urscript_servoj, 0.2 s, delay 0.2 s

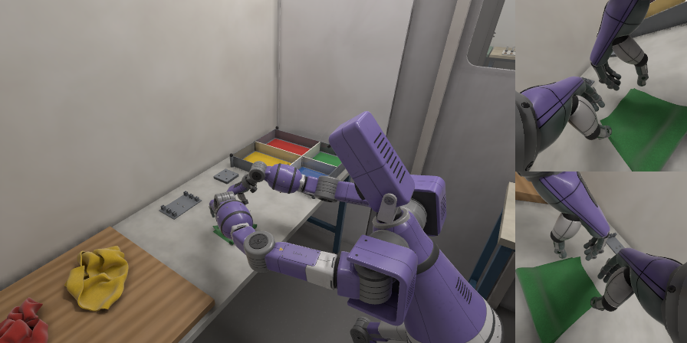R joints 107 5 -47 41 46 -65 1, 745 -39 877, 0 0 -100, 91 41 0, 40, tips 15 19 124, 21 75 125, 4 75 125, -13 75 121. L joints 115 16 -81 49 77 -46 5, 751 49 874, 11 -6 -99, -87 48 -12, 41, tips 15 -19 124, 21 -75 125, 4 -74 125, -13 -75 121. Torso joints 334. Base. Camera -26 795 1760, 52 -68 -52, -80 -60 -2
servoj([1.8594, 0.0845, -0.8216, 0.7204, 0.8102, -1.1347, 0.0216]) # right
rq_move(148) # right
set_thumb([0.015, 0.019, 0.124]) # right
set_index([0.021, 0.075, 0.125]) # right
set_middle([0.004, 0.075, 0.125]) # right
set_ring([-0.013, 0.075, 0.121]) # right
servoj([2.0050, 0.2798, -1.4174, 0.8483, 1.3382, -0.8045, 0.0808]) # left
rq_move(147) # left
set_thumb([0.015, -0.019, 0.124]) # left
set_index([0.021, -0.075, 0.125]) # left
set_middle([0.004, -0.074, 0.125]) # left
set_ring([-0.013, -0.075, 0.121]) # left
set_torso([0.334])
set_base([0.000, 0.000, 0.0000])

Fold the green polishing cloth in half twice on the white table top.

servoj([1.7826, 0.2159, -0.8445, 0.9962, 0.7943, -1.1781, 0.1555]) # right
rq_move(136) # right
set_thumb([0.015, 0.016, 0.124]) # right
set_index([0.021, 0.078, 0.125]) # right
set_middle([0.004, 0.078, 0.125]) # right
set_ring([-0.013, 0.078, 0.121]) # right
servoj([2.0132, 0.3133, -1.4431, 0.9271, 1.2812, -0.8240, 0.2038]) # left
rq_move(160) # left
set_thumb([0.016, -0.024, 0.124]) # left
set_index([0.021, -0.072, 0.125]) # left
set_middle([0.004, -0.073, 0.125]) # left
set_ring([-0.013, -0.070, 0.121]) # left
